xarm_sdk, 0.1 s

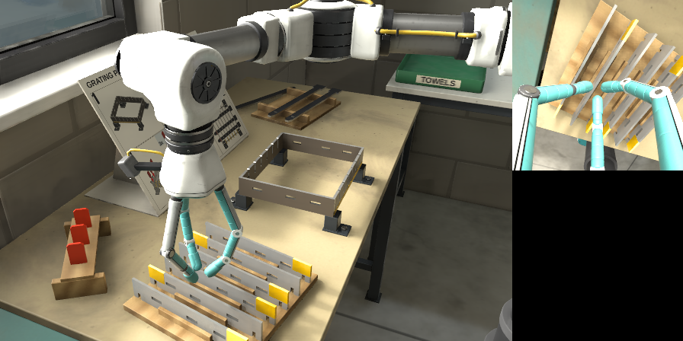R 476 220 94, 0 -1 -100, -12 -99 1, 13, tips 0 -14 199, 10 6 199, -11 6 199. Base. Camera 160 676 569, 39 -78 -49, -90 -45 0
arm.set_servo_cartesian([475.7, 220.3, 93.6, 179.5, 0.1, -6.8])
arm.set_gripper_position(64)
arm.move_thumb(0.0, -14.5, 199.0)
arm.move_index(10.5, 5.9, 198.6)
arm.move_middle(-10.9, 5.9, 198.6)
base.move(0.0, 0.0, 0.0)

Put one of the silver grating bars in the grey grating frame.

arm.set_servo_cartesian([478.3, 249.5, 87.8, 180.0, -0.3, -6.8])
arm.set_gripper_position(99)
arm.move_thumb(0.0, -16.9, 200.0)
arm.move_index(14.5, 7.9, 200.0)
arm.move_middle(-14.5, 7.9, 200.0)
base.move(0.0, -0.1, 0.0)
